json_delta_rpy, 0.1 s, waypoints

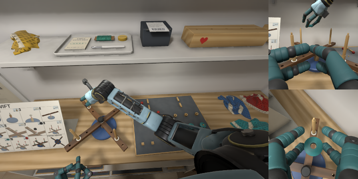R 601 35 240, 61 39 -69, 53 -85 0, 31, tips 19 -23 131, 19 23 131, -19 25 131, -19 -25 131. L 320 135 192, 89 -42 16, -43 -90 1, 0, tips 1 0 133, 19 -13 105, -19 -13 106, -19 13 105. Base. Head -24 46. Camera 126 -32 725, 64 -28 -72, -41 -91 0

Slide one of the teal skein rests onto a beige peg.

{"right": {"position": {"x": 62.9, "y": 38.8, "z": 0.2}, "rotation": {"roll": 0.2, "pitch": -0.5, "yaw": 2.5}, "thumb": {"thumb_x": 0.0, "thumb_y": -0.2, "thumb_z": 0.0}, "index": {"index_x": 0.0, "index_y": 0.0, "index_z": 0.6}, "middle": {"middle_x": 0.0, "middle_y": -18.0, "middle_z": -5.0}, "ring": {"ring_x": 0.0, "ring_y": 18.0, "ring_z": -6.0}}, "left": {"position": {"x": -0.4, "y": -0.4, "z": 0.2}, "rotation": {"roll": 0.3, "pitch": 0.4, "yaw": 0.3}, "grip": 0.01, "thumb": {"thumb_x": -0.1, "thumb_y": -0.1, "thumb_z": 0.0}, "index": {"index_x": 0.0, "index_y": -0.1, "index_z": -0.1}, "middle": {"middle_x": 0.0, "middle_y": 0.1, "middle_z": 0.1}, "ring": {"ring_x": 0.0, "ring_y": 0.4, "ring_z": 0.2}}, "base": {"forward": 0.9, "left": 0.0, "turn_left": 0.0}}
